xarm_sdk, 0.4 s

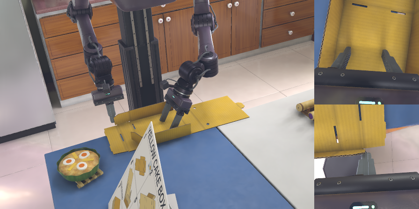R 253 -249 781, 25 -1 -97, -6 -100 0, 0. L 381 -79 778, 1 -50 -86, -100 -2 0, 70. Base. Camera 1396 -459 1534, -81 28 -53, 38 92 -9
right.set_servo_cartesian([252.7, -249.5, 781.3, -179.8, -14.4, -3.5])
right.set_gripper_position(0)
left.set_servo_cartesian([381.0, -78.8, 777.9, -179.9, -30.2, -88.6])
left.set_gripper_position(539)
base.move(0.0, 0.0, 0.0)

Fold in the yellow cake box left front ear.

right.set_servo_cartesian([255.1, -248.9, 781.8, -179.8, -14.8, -3.4])
right.set_gripper_position(3)
left.set_servo_cartesian([379.8, -78.5, 770.8, -180.1, -29.9, -88.5])
left.set_gripper_position(540)
base.move(0.0, -0.1, 0.0)
